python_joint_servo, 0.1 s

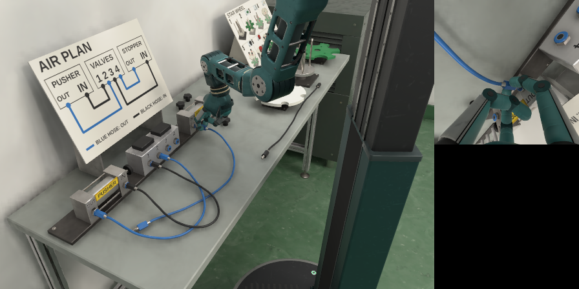R joints 52 10 80 -6 -102 -28, 340 -299 869, 41 -19 -89, 81 -37 45, 22, tips 0 29 105, 13 7 150, -12 7 150. Torso joints 835. Base. Camera 210 793 1534, 7 -83 -56, -100 -6 -3
arm.servo_j([0.901, 0.182, 1.396, -0.110, -1.778, -0.487])
arm.gripper.move(0.022)
arm.move_thumb(0.000, 0.029, 0.105)
arm.move_index(0.013, 0.007, 0.150)
arm.move_middle(-0.012, 0.007, 0.150)
torso.move(0.835)
base.move(0.000, 0.000, 0.000)

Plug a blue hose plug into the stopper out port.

arm.servo_j([0.894, 0.203, 1.368, -0.109, -1.773, -0.480])
arm.gripper.move(0.007)
arm.move_index(-0.004, -0.001, 0.139)
arm.move_middle(0.005, -0.003, 0.137)
